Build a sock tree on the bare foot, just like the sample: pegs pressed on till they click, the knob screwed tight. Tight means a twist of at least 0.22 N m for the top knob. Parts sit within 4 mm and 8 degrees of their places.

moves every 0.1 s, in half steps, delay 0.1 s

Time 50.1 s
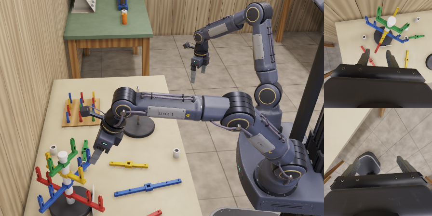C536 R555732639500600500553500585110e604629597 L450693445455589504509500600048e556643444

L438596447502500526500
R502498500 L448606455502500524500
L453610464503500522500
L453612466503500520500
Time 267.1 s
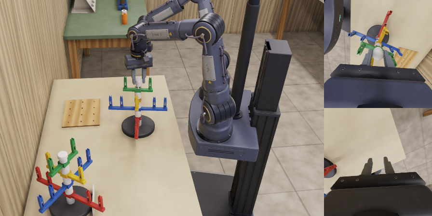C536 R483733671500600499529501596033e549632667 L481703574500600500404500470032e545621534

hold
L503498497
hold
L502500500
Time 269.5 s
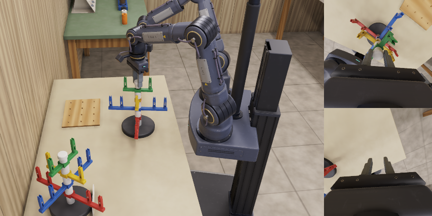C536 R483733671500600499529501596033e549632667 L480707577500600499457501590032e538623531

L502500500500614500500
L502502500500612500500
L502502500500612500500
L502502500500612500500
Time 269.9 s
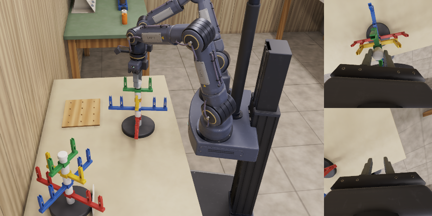C536 R483733671500600499529501596033e549632667 L480707577500600500539501592032e535624528

L502502500500610500500
L501502498500612500500
L501502498500610500500
L501500498500614500500
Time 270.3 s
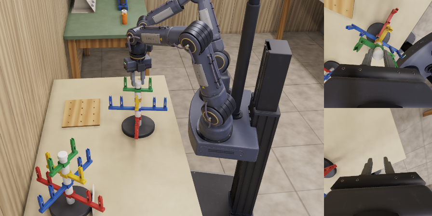C536 R483733671500600499529501596033e549632667 L480707577500600500595500532032e533625524

L501500498500614500500
L501500498500610500500
L501500498500612500500
L501500498500612500500
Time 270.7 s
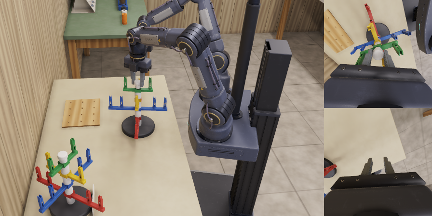C536 R483733671500600499529501596033e549632667 L480707577500600500580500440032e530627521

L501500498500614500500
L501500498500612500500e492506494
L501500498500612500500
L501500498500610500500
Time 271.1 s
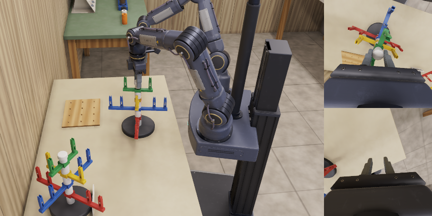C536 R483733671500600499529501596033e549632667 L480707577500600501518500402032e529628519

L501502498500586500500
L502502500500564500500
L502502500500534500500
hold
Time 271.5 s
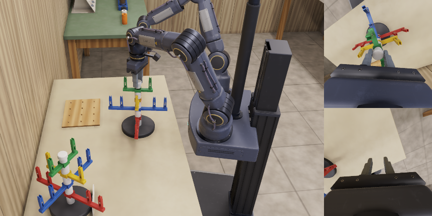C536 R483733671500600499529501596033e549632667 L480707577501600500450500413032e526630517

hold
L501500498500476500514
L501500498500450500500
L501500498498422500500
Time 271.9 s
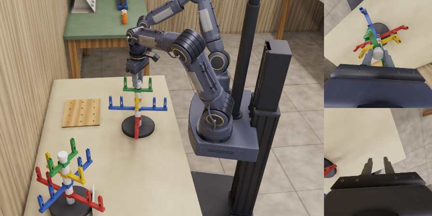C536 R483733671500600499529501596033e549632667 L480707577501600500454501411032e527629517

L502500500498400500500
L502498501500392502500
L502498500500392502500
L502498500500390500500
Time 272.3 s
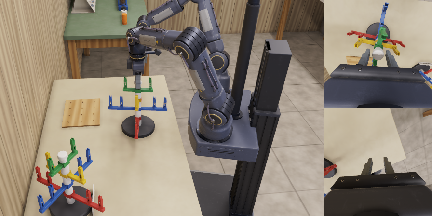C536 R483733671500600499529501596033e549632667 L480707577500600500532500405046e529628520

L502498500500390500500
L502496500500390500500
L503498497500390500500
L501498498500392500500
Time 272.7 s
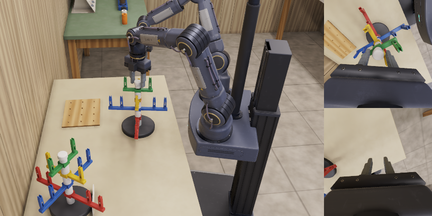C536 R483733671500600499529501596033e549632667 L479707577500600500592500461046e532626523

L502500500500392500500
L502500500500390500500
L504500499500390500500
L501498498500392500500
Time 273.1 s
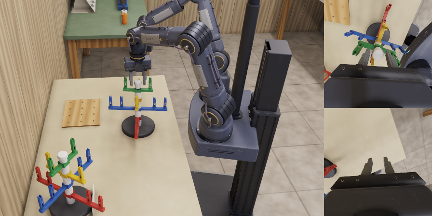C536 R483733671500600499529501596033e549632667 L480707577500600500595500532046e533625525

L501498498500390500500
L502500500500390500500
L502500500500390500500
L502498500500388500500
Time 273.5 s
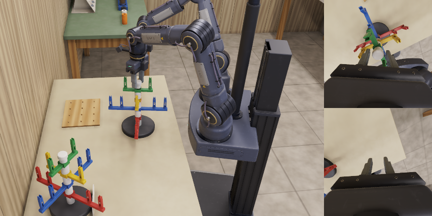C536 R483733671500600499529501596033e549632667 L480707577500600500541500591046e535624527

L501498498500392500500
L501500498500392500500e513494522
L502500500500392500500
L502498500500390502500
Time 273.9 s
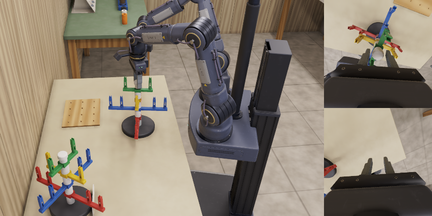C536 R483733671500600499529501596033e549632667 L480707577500600500459500591046e538623531

L501498498500390502500
L501498498500392500500
L502500500500392500500
L502500500500392500500
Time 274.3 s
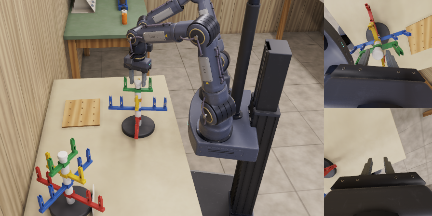C536 R483733671500600499529501596033e549632667 L480707577500600500405500530046e540623535

L503498497500394500500
L503498497500416500500
L501500498500442500460
L502500500500490500460
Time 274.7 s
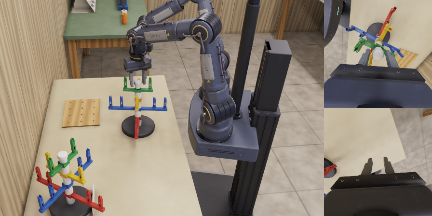C536 R483733671500600499529501596033e549632667 L480707577500600500410500457046e543622539

L502498500500538500460
L501498498500574500460
L502498500500600500490
L502498500500610500490
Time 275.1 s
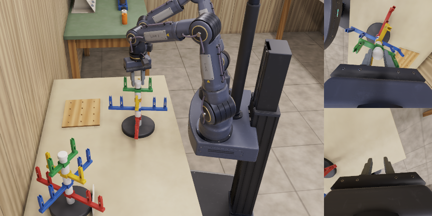C536 R483733671500600499529501596033e549632667 L480707577500600500403500475032e542622538

L502498500502610500490
L502498500502610500500
L502498500500610500500
L502498500500608500500
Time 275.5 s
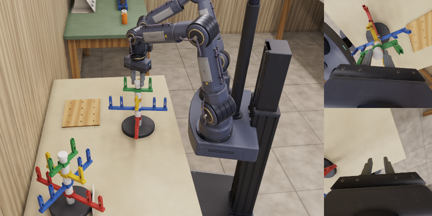C536 R483733671500600499529501596033e549632667 L480707577500600500423500563032e539623532

L501498498502612500500
L501498498500610500500
L502498500500610500500
L502498500500608500500
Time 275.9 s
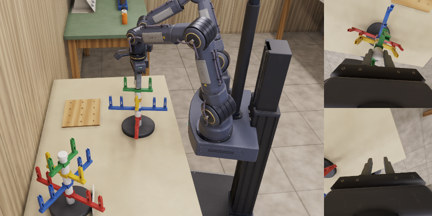C536 R483733671500600499529501596033e549632667 L480707577500600500486500599032e537624529

L502498500500610500500
L502498500500610500500
L502498500500608500500
L502498500500610500500
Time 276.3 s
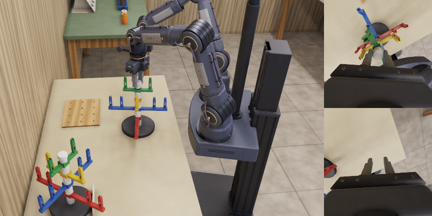C536 R483733671500600499529501596033e549632667 L480707577500600500564500577032e534625526

L502498500500610500500
L502498500500610500500
L502498500500610500500
L504498499500610500500
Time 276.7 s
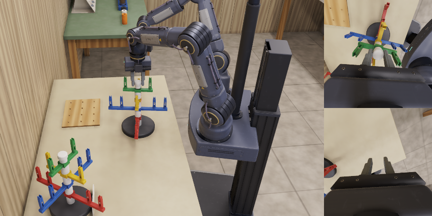C536 R483733671500600499529501596033e549632667 L480707577500600500600500493032e531626523

L504498499500608500500
L504498499500610500500
L504498499500608500500e490504494
L504498499500608500500
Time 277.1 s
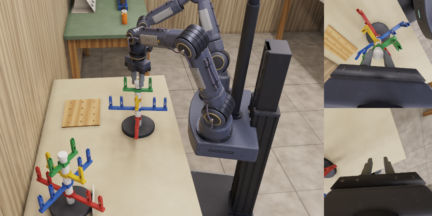C536 R483733671500600499529501596033e549632667 L479707577500600500570500428032e530627520

L504498499500610500500
L504498499500612500500
L504498499500608500500
L504498499500586500500
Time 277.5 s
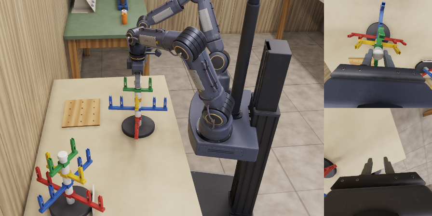C536 R483733671500600499529501596033e549632667 L479707577500600500483500401032e527629518

L504498499500562500500
L504498499500532500500
hold
hold
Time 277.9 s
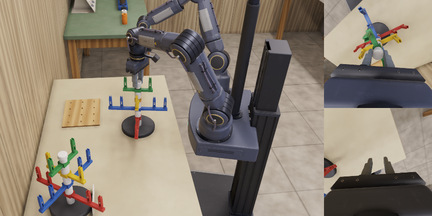C536 R483733671500600499529501596033e549632667 L479707577500600500448500415032e526629517

L504498499500476500514
L504498499500450500500
L504498499500422500500
L504498499500400500500
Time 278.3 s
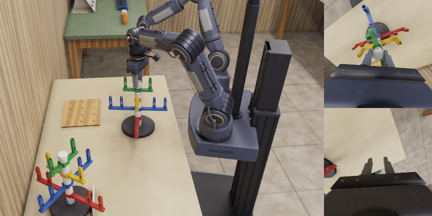C536 R483733671500600499529501596033e549632667 L479707577500600500463500407032e527629517

L501498498500392500500
L501498498500390500500
L502498500500390500500
L502498500500390500500
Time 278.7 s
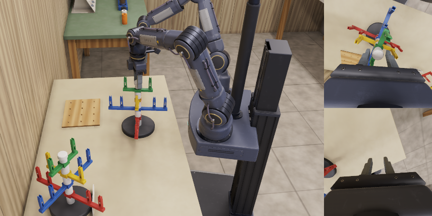C536 R483733671500600499529501596033e549632667 L480707577500600500540500408046e529627520

L501498498500390500500
L501500498500390500500
L501500498500390500500
L502498500500390500500
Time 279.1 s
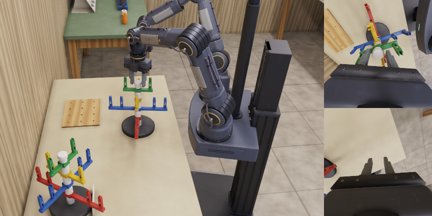C536 R483733671500600499529501596033e549632667 L480707577500600500598500479046e532626523

L502498500500390500500
L501500498500392500500
L501500498500392500500
L502498500500390500500
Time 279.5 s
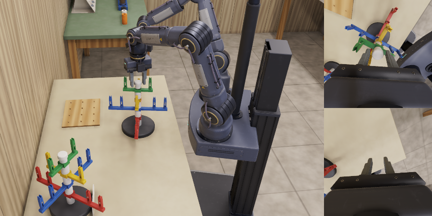C536 R483733671500600499529501596033e549632667 L480707577500600500587500549046e533625525

L502498500500390500500e513494520
L502500500500390500500
L502498500500390500500
L501498498500390500500
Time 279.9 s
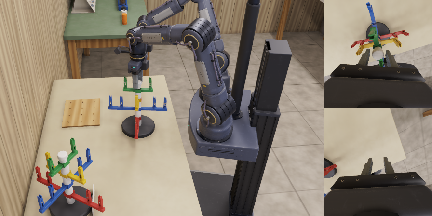C536 R483733671500600499529501596033e549632667 L480707577500600500511500599046e536624529

L501498498500392500500
L501500498500392500500
L502500500500392502500
L504500499500392502500
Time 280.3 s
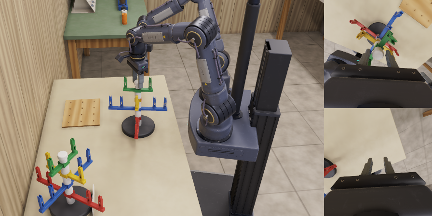C536 R483733671500600499529501596033e549632667 L480707577500600500442500581046e538623532

L504498499500388500500
L501498498500392500500
L500500498500390500500
L502500500500394500500
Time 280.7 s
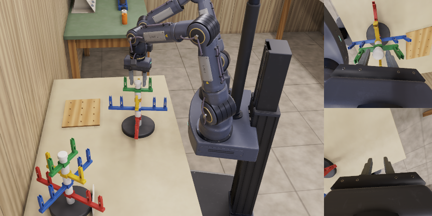C536 R483733671500600499529501596033e549632667 L480707577500600500401500512046e541622535

L502498500500412500500
L504498499500442502460
L501498498500490502460
L501498498500538500460
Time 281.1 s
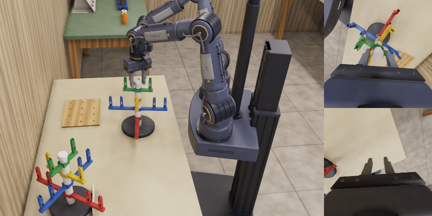C536 R483733671500600499529501596033e549632667 L480707578500600500414500450046e543622539

L501500498500576500500
L501500498500600500500
L501500498500608500500
L501498498500610500500
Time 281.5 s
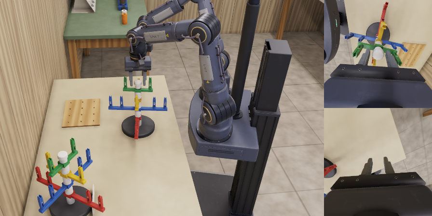C536 R483733671500600499529501596033e549632667 L480707578500600500400500497046e541622536

L504498499500608500500
L504498499500608500467
L504498499500610500500
L504498499500612500500
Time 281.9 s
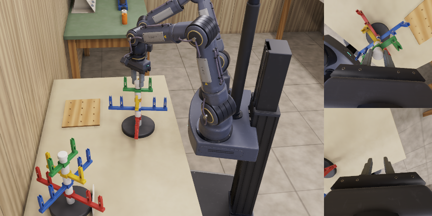C536 R482733671500600499529501596033e549632667 L480707577500600500431500572032e538623532

L504500499500610500500
L504500499500610500500
L504500499500608500500
L504500499500610500500
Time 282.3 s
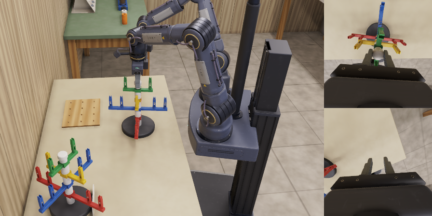C536 R483733671500600499529501596033e549632667 L480707577500600500508500600032e536624528

L504500499500608500500
L504500499500610500500
L504500499500612500500
L504500499498610500500
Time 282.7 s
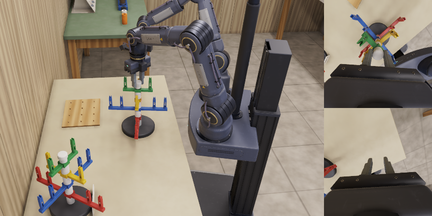C536 R483733671500600499529501596033e549632667 L480707577500600501580500561032e534625525

L504500499498610500500
L504500499500608500500e493504496
L504500499500610500500
L504500499500612500500
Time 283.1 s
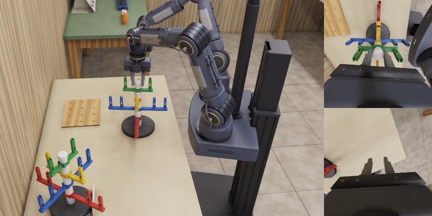C536 R483733671500600499529501596033e549632667 L480707577500600500598500483032e532626523

L504500499500612500500
L504500499500610500500
L504500499500608500500
L504500499500610500500
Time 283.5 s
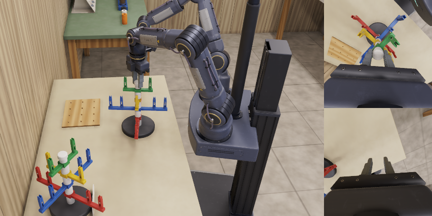C536 R483733671500600499529501596033e549632667 L479708577500600500552500415032e529627520

L504500499500612500500
L502500500500608500500
L502500500500584500500
L502500500500560500500
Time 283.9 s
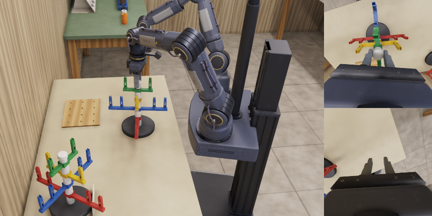C536 R483733671500600499529501596033e549632667 L480708577500600500465500406032e526629517

L502500500500534500500
hold
hold
L502498500500476500514
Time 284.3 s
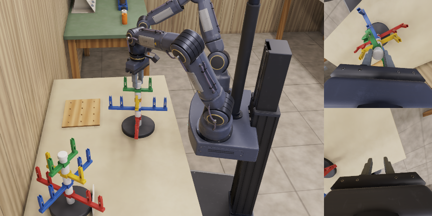C536 R483733671500600499529501596033e549632667 L480708577500600500446500416032e526630517

L502498500500448500500
L502498500500420500500
L502498500500398500500
L502498500500388500500
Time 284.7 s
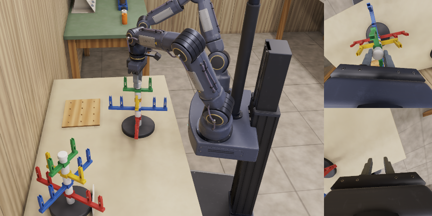C536 R483733671500600499529501596033e549632667 L480708577500600500489500401037e527628518

L501500498500386500500
L501500498500388500500
L501498498500388500500
L502498500500388500500
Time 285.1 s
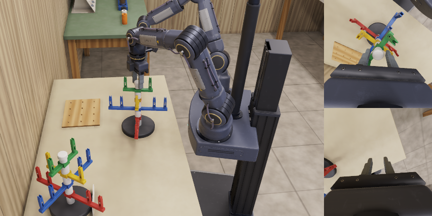C536 R483733671500600499529501596033e549632667 L479708577500600500561500420046e529627521

L502498500500386500500
L502498500500390500500
L502498500500388500500
L501500498500386500500
